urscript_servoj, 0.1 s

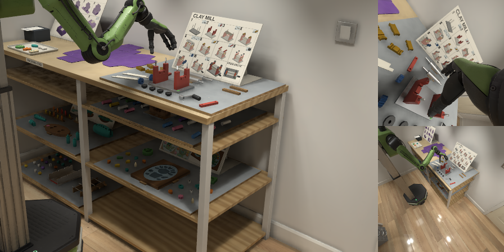R joints 21 22 106 -91 -1, 553 -347 172, -5 -36 -93, 99 -13 0, 96, tips 15 -11 123, 21 104 125, 4 105 126, -12 105 122. Torso joints 818. Base. Camera -1046 -1622 652, 76 53 -38, 58 -81 3
servoj([0.3666, 0.3819, 1.8476, -1.5916, -0.0204])
rq_move(0)
set_thumb([0.015, -0.011, 0.123])
set_index([0.021, 0.104, 0.125])
set_middle([0.004, 0.105, 0.126])
set_ring([-0.012, 0.105, 0.122])
set_torso([0.818])
set_base([0.000, 0.000, 0.0000])

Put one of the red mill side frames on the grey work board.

servoj([0.3252, 0.3763, 1.8099, -1.5101, -0.0029])
set_thumb([0.015, -0.011, 0.124])
set_index([0.021, 0.105, 0.125])
set_ring([-0.012, 0.105, 0.121])
set_base([0.000, 0.000, -0.0002])
